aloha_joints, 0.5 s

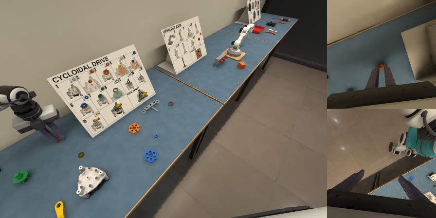R joints 25 116 15 120 134 -109 35, 244 -367 421, 0 0 -100, 0 100 0, 128. L joints 79 50 -101 63 -88 69 -140, 538 416 21, 0 0 -100, 44 -90 0, 17. Torso joints 387. Base. Head -9 48. Camera 148 -12 574, 66 -10 -74, -15 -99 0
[1.377, 0.864, -1.771, 1.106, -1.532, 1.205, -2.439, 0.13, 0.436, 2.025, 0.255, 2.098, 2.335, -1.907, 0.620, 1.00, 0.387, 0.000, 0.000, 0.000, -0.149, 0.839]

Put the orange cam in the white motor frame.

[1.427, 0.891, -1.758, 1.147, -1.533, 1.261, -2.428, 0.10, 0.436, 2.026, 0.255, 2.098, 2.335, -1.907, 0.620, 1.00, 0.387, 0.000, 0.000, 0.000, -0.151, 0.838]
